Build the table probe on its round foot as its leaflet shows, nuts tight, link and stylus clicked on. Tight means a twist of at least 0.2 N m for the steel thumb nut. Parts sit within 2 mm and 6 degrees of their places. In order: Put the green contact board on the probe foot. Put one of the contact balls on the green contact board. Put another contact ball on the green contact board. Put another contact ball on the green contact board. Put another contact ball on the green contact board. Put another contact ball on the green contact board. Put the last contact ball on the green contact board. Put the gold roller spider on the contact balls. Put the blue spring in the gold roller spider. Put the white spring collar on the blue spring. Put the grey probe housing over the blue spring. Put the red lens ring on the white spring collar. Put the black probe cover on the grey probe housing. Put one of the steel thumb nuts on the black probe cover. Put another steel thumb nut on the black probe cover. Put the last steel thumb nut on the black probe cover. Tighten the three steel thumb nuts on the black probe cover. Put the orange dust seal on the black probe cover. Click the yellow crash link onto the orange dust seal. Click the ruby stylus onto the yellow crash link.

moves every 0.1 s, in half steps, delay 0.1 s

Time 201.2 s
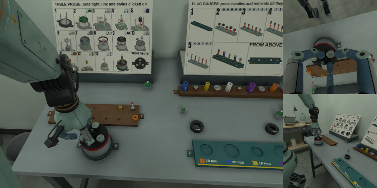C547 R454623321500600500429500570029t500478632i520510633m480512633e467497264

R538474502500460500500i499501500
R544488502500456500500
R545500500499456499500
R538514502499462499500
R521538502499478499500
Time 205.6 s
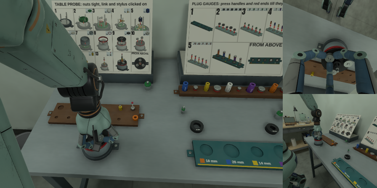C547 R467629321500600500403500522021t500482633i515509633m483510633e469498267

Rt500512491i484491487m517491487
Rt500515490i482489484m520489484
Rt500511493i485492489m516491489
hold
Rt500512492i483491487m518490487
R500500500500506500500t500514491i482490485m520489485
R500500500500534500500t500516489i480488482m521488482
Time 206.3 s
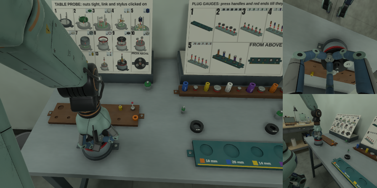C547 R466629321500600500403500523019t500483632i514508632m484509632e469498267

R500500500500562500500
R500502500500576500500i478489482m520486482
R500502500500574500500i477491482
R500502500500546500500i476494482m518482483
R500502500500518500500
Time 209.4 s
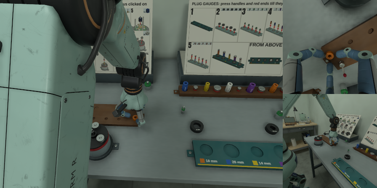C547 R492644352500600499457500590036t500474633i522513632m478513633e480515296

R500506500
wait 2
R499500499
Rt500507499i496498500m505497499
hold
Rt500506500
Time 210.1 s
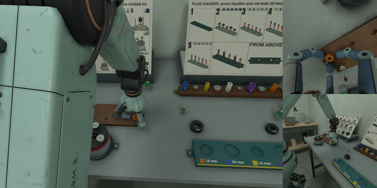C547 R492645352500600500457500590034t500475633i522513632m478513633e480516297

Rt500503500i496497500m504498500
R500500500500502500500i496497500m504498500
Rt500503500i496497500m504498500
Rt500503500i496498500m504497500
Rt500499500i499500500m501499500
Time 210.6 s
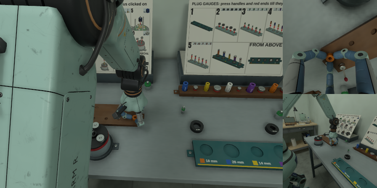C547 R492645352500600500458500591020t500482633i516509633m485509633e480516297

Rt500503497i493497495m506496495
Rt500508494i488493491m512493491
Rt500511492i485491488m515492488
Ri486492490
Rt500510494m513492490
hold
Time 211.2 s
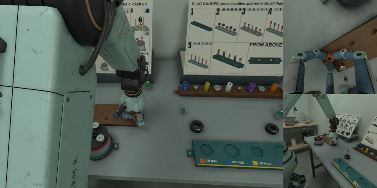C547 R492645352500600500458500591016t500483631i515507631m487508631e480516297

hold
R485486487500506500500
R468470473500514500500
R452456460500520500500
R444452454500524500500
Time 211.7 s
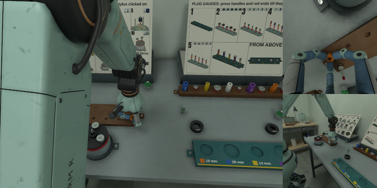C547 R489642349500600500463500593016t500484631i515507631m487508631e478513294

R442448453500526500500
R444446452499524501500
R441444452499526501500
R439446450499526501500
R439450453499526501500
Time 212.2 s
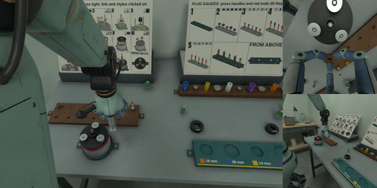C547 R473628336500600501485500599016t500484631i515507631m487508631e471502276

R445460456499524501500
R458484466499518501500i485494489m512491490
R475506477499512501500
R489510489
hold
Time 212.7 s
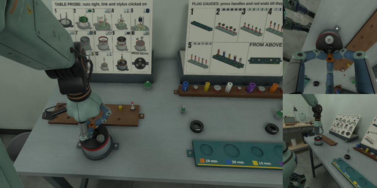C547 R461621326500600500504500600016t500484631i515507631m487508631e468497264

hold
hold
R499502501
R497506500
R497508500
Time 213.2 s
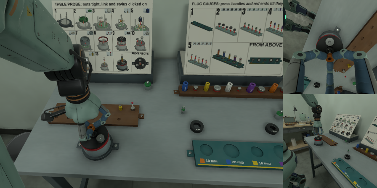C547 R460621326500600500505500600016t500484631i515507631m487508631e468497264

R499510499
R499510499
R500510500
R500510500
R500510500i485494490m512490490
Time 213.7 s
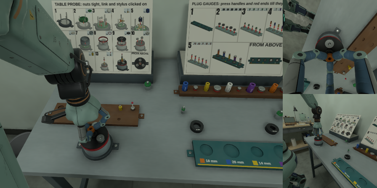C547 R460624325500600500505500600016t500484631i515507631m487508631e468498266

R500510500
R500510500
R499510499
R499508499
R500508500
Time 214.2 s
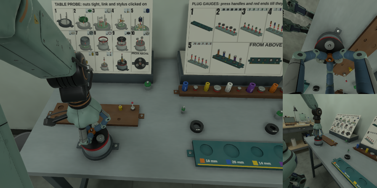C547 R460627325500600500505500600016t500484631i515507631m487508631e468499268

R499510501
R499508501
hold
hold
Rt500505497i492497495m507495495
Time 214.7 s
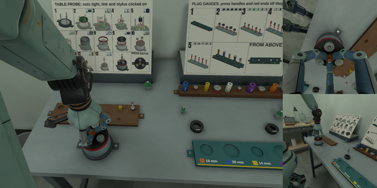C547 R459628325500600500505500600016t500484631i514507631m486508631e468499270

Rt500499500i500499500m501500500
Rt500498500i502501500m498501500
Rt500496500i504502500m496502500
Rt500496500m496502500
Ri503502500
hold
Rm499501500
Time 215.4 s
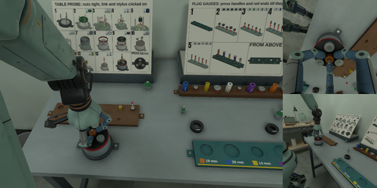C547 R459629325500600500505500600026t500478631i519510631m482510632e467499270

R500488500t500499501i501501501m499501501
R500468500i501501501m499501501
R506450509m499501501
R511438523500498500500
R520458545500494500500i500501500
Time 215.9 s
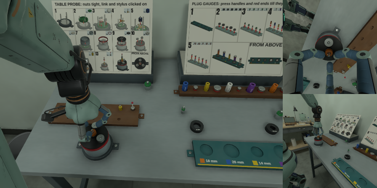C547 R460620327500600500504500600029t500477632i520511632m481511632e468498265

R529500569500492500500m499500500
R536532585499490499500
R539542588500490500500
R539542585501490499500
R539540582501490499500
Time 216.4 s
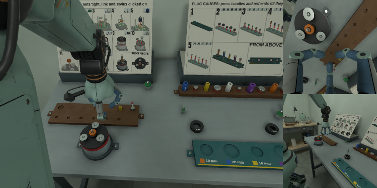C547 R469623347499600499496501600030t500477632i520511632m480511633e470503279

R535544578503492500500
R531556571503492500500
R522562551501494499500
R511562526
R501552507
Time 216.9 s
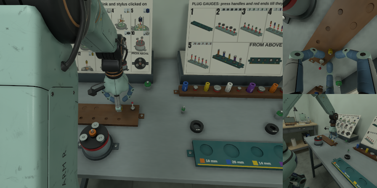C547 R477637364500600499489501599030t500477632i520512632m480511633e473517298

R499538499
R499524499
hold
hold
hold
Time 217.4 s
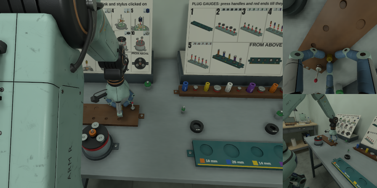C547 R477645365500600500489500599030t500477632i520512632m480511633e473521303

R500502497
Rt500505500i496498500m504498500
hold
Ri496498500m504498500
Rt500503500i496497500m505498500
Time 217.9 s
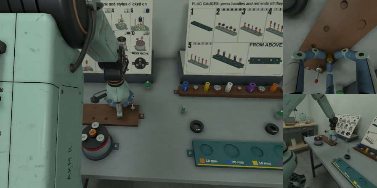C547 R477645364500600500489500599023t500481632i517510632m483510633e473521303

Rt500503500i496497500m504498500
Rt500503500i496497500m504497500
Rt500504500i496498500m504497500
Rt500504500i496498500m504497500
Rt500504500i499500500m501500500
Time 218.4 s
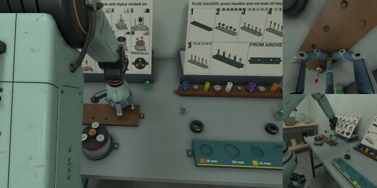C547 R477645364500600500489500599012t500486633i512507633m488507633e473521303

Rt500502498i495498497m505498496
Rt500508493i487493489m513493489
Rt500513488i480488481m520488481
Rt500514489i480488481m521488481
hold
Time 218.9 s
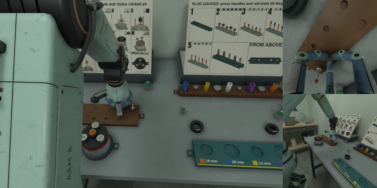C547 R477645364500600500489500599009t500488631i510506631m489506632e473521303

hold
R496476496
R492450489
R486436469
R478434449
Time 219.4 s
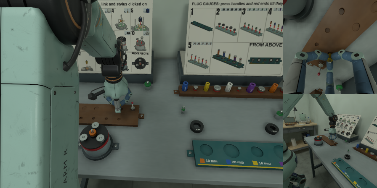C547 R476638362500600500489500599008t500488631i511506631m489506632e473518299

R469444432
R465456422
R461460415
R461462412
R462466414
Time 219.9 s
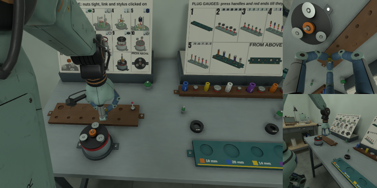C547 R467624342500600501489499599008t500488631i511506631m489506632e469504280

R465470422
R473484439
R480496455
R492502477
hold
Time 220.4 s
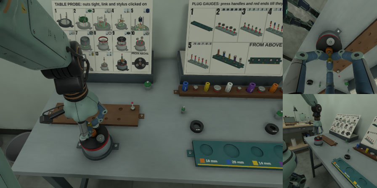C547 R459619325500600501489499599008t500488631i511506631m489506632e468497263

R500500500
hold
hold
R501504501
R504506504
R503506503
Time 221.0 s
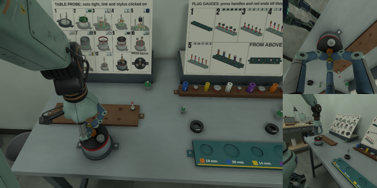C547 R459620325500600500489500599008t500488631i511506631m489506632e468497263

R501508501
R501510499i480490483
R501510499
R500510500
R500510503
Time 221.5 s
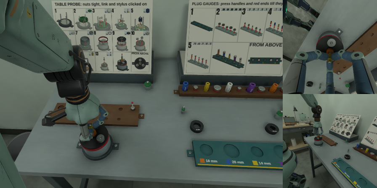C547 R460622325500600500489500599008t500488631i511506631m489506632e468498265

hold
R500502500
hold
hold
Rt500511492i484492487m516490487
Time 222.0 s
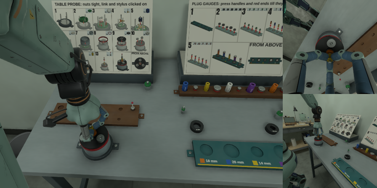C547 R460623326500600500489500599009t500488631i511506631m489506632e468498266

Rt500504497i494497496m506496496
Rt500499500i501500500m499500500
Rt500497500i503502500m497502500
Rt500495500i504502500m496503500
Ri503502500
Rm497502500
Rt500499501i502501501
R500498500t500495501i505503501m495503501
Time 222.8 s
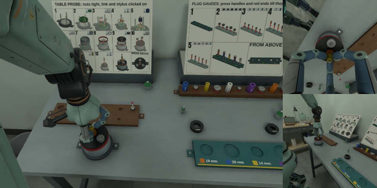C547 R460623326500600500489500599019t500482631i515508632m485509632e468498266

R500480500
R504458501i504503500
R514440514t500498500
R525438531i501501500
R541472553
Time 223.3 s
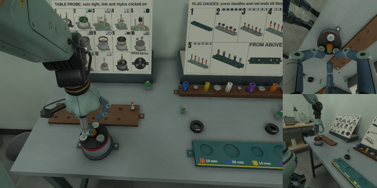C547 R462613328500600500489500599030t500477632i520511632m480511633e469496261

R553510571
R556530577
R558534575
R558534572
R559536574
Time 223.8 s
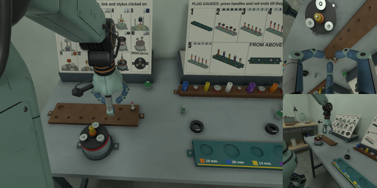C547 R476617346500600499489501599030t500477632i520511632m480512633e471502275

R558540575501498499500
R552546567
R537566548
R522584528
R508580511
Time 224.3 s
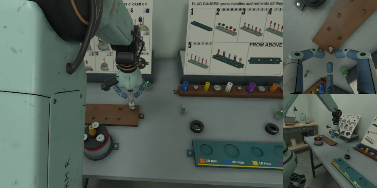C547 R489631363500600499489501599030t500477632i520511632m480512633e478514294

R501566501
R499550499
R499532501
R499516501
R499506501
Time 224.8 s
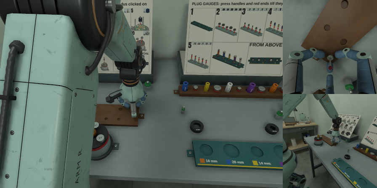C547 R490645364500600500489500599030t500477632i520511632m480512633e479521302

hold
hold
R497498497
R496498496t500505500i496498500m505497500
R497498497
Rt500505500i496498500
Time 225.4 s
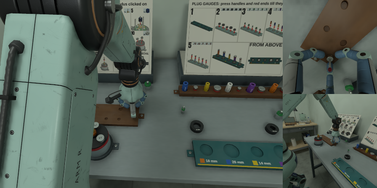C547 R489645363500600500489500599029t500478632i520511633m481511633e479521303

Rt500504500i496497500m505497499
Ri496497500m505497499
Rt500503500i496497500m505497500
Rt500504500i496498500m499500500
Rt500504500i499500500m499501500
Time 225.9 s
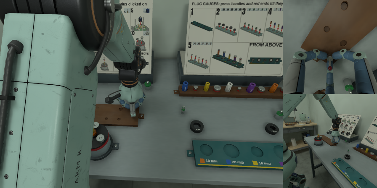C547 R489645363500600500489500599014t500484632i514507633m488507633e479521302

Rt500502498i496498497m505497497
Rt500506495i489494492m513493491
Rt500509492i484490487m518489486
Rt500510493m517491487
Ri484492487m518491486
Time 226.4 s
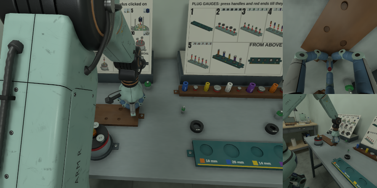C547 R489645363500600500489500599011t500487631i512506632m488506632e479521302

R499496499t500509494i485492489m517491487
R497480497t500511493i483491487m519490485
R496460493t500512491i481490484m521489482
R483444477t500512492i482491485m520490483
R471438462t500509494i485493489m517491487
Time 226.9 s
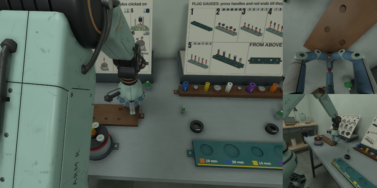C547 R489641363500600500489500599010t500487631i512506632m488506632e478519300

R458442446
R451450436t500511492i483492486m519490484
R448454433t500512491i481491484m520489482
R448456433t500514490i479490482m522488480
R447456435
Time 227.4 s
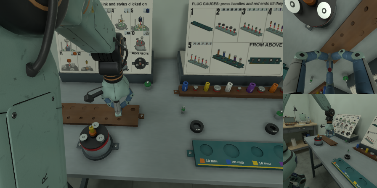C547 R477626348501600501488499599010t500487631i512506632m488506632e473506283

R445456433
R447456432
R451462436
R462480450
R476496467
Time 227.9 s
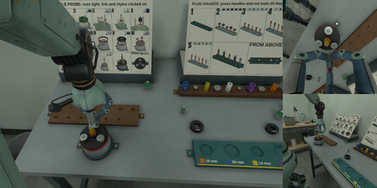C547 R463614330501600501489499599010t500487631i512506632m488506632e469497262

R487502484t500512491i480491484m521489481
Rt500509494i484494489m517491486
hold
hold
R499502499
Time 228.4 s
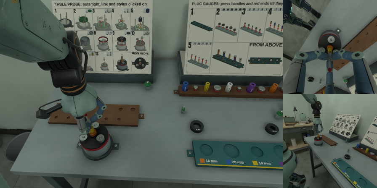C547 R460614325500600500489500599010t500487631i512506632m488506633e469496259

R497506497
R496508499
R497510500
R500512500
R500512500
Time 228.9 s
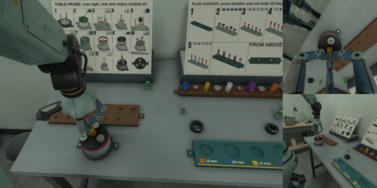C547 R459616325500600500489500599010t500487631i512506632m488506633e469496260

R500512500
R500516500t500510493i482493487m519490484
R500500500t500512492i480491484m521489482
Rt500514491i479489482m521488482
Rt500514490m522488481
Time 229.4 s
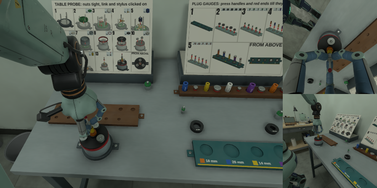C547 R459616325500600500489500599010t500487631i512506632m488506632e469496260

hold
hold
hold
R501494499
R501490499
R500492500t500511493i483491487m518490485
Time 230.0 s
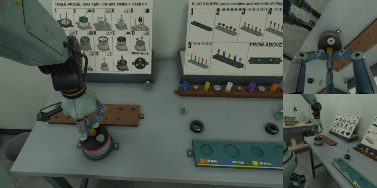C547 R459616325500600500489500599010t500487631i512506632m489506632e469496260

Rt500509494i485492488m516491487
hold
hold
hold
R504504501
R504508501
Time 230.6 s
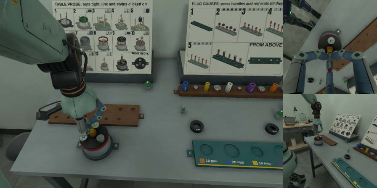C547 R459615325500600500489500599010t500487631i512506632m489506632e469496259

R501510501
R501510501
R501508501
R500508500
R500510500
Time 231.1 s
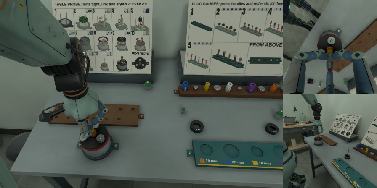C547 R460618325500600500489500599010t500487631i512506632m489506632e469497261

R500508500
Rt500510493i484492488m517491485
Rt500512492i482491486m519490483
Rt500514490i480490483m521489481
Ri480489482m522488480
R500500500
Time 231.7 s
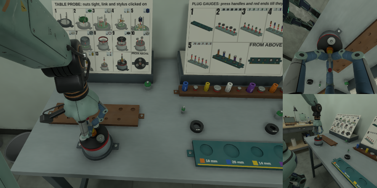C547 R460618325500600500489500599010t500487631i512506632m489506632e469497262

hold
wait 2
Rt500509494i487493490m514492489
Rt500502499i497499499m503498499
Rt500498500i501501500m499501500
Rt500496500i503502500m497502500
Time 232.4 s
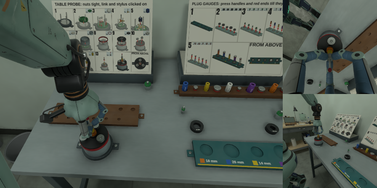C547 R460618325500600500489500599011t500487631i512506632m489506632e468497262

Rt500495500i504502500m496502500
Ri503502500m497502500
Rm497502500
Rt500499501i501502500
R500492500
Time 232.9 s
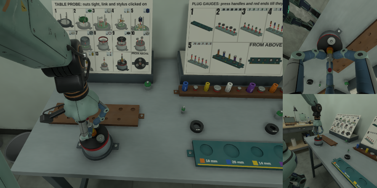C547 R460618325500600500489500599021t500481631i516508632m484509633e469497262

R500472500m499501500
R499452499t500497500i503502500m497502500
R497434497t500497500
R497424492t500491500i508505500m492505500
R499424479t500488502i511506502m489506502
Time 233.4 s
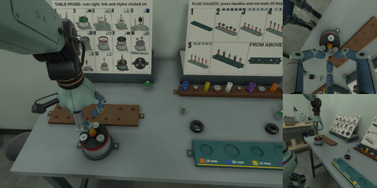C547 R460607325500600500489500599028t500478632i519511632m481511632e469495255

R497430469t500492501i507504500m493504500
R497444466t500493506i514508513m486508513
R499460473t500490511m490506512
Rt500489511m492505510
hold
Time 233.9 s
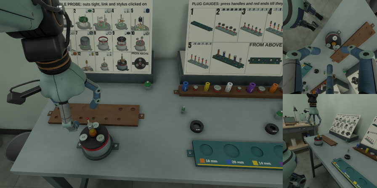C547 R459591318500600501489499599065t500462641i536521644m464521644e471493240

Rt500495503
R500500500t500499500
hold
hold
hold
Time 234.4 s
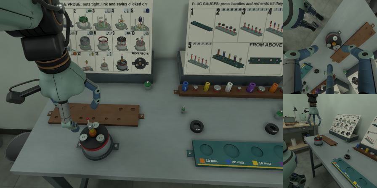C547 R459591318500600500489500599070t500457646i537522645m463521646e471493239

hold
hold
hold
hold
hold
